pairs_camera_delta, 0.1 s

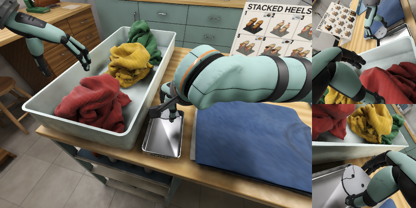R 33 15 390, 0 67 74, -27 -71 65, 55, tips 13 5 104, 17 73 105, 4 73 105. L -206 -82 318, 0 67 74, -95 23 -22, 70, tips 13 2 105, 18 -81 105, 4 -81 105. Base. Head 0 29. Camera 399, 0 -67 -74

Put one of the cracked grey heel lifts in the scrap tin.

R: position x=+0 y=+22 z=+25 rotation rx=+0.0 ry=-0.3 rz=-0.5 grip=-15 thumb thumb_x=+0 thumb_y=+4 thumb_z=+0 index index_x=+0 index_y=-3 index_z=+0 middle middle_x=+0 middle_y=-1 middle_z=+0 | L: position x=+0 y=+0 z=+0 grip=-1 thumb thumb_x=+0 thumb_y=+0 thumb_z=+0 index index_x=+0 index_y=+0 index_z=+0 middle middle_x=+0 middle_y=+0 middle_z=+0 | base forward=+0 left=+0 turn_left=+0.0
